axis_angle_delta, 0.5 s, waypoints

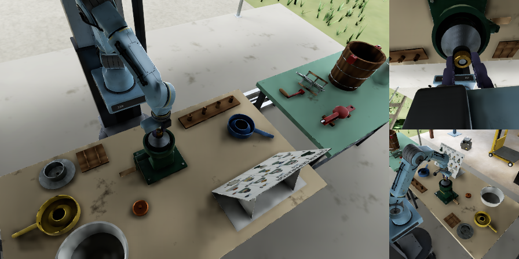R 540 25 240, 0 1 -100, 15 -99 -1, 29. Base. Camera 1032 -191 973, -48 36 -80, 50 86 9

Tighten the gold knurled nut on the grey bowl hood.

position: 1.3 -0.7 -0.1; rotation: 0.00 0.00 -1.00 62.8; gripper: 1.5
